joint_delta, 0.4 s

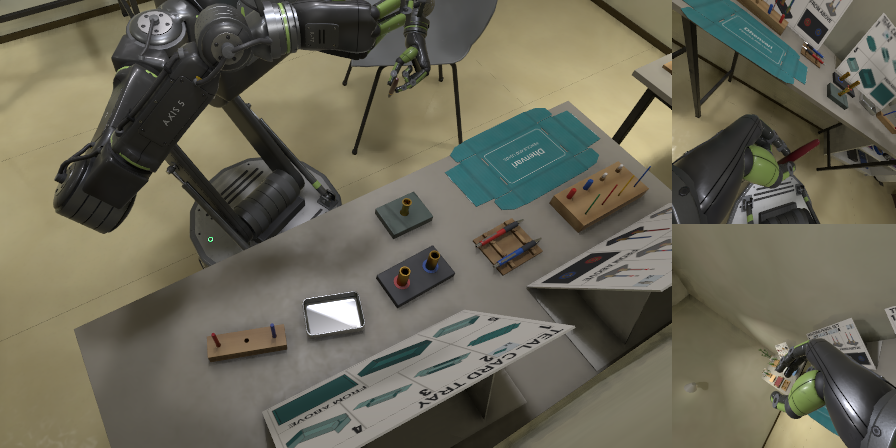R joints 82 61 -38 121 92 -41 107, 410 -100 1268, 0 100 1, 100 0 0, 29, tips 15 25 124, 24 68 125, 6 69 125, -10 40 66, -21 39 60. L joints -41 46 28 124 101 -61 28, 271 250 779, -19 -89 -42, -92 2 38, 2, tips 15 -34 124, 16 -58 126, 6 -45 64, -10 -42 57, -21 -41 52. Torso joints 307. Base. Camera 714 -633 1640, -31 45 -84, 80 60 3

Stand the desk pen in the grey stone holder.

R500500500500500500500501t500500500i500501500m500501500r500500500l500500500 L580471481529521544455498t502492497i501508498m500500500r500501501l500500500 B500500500
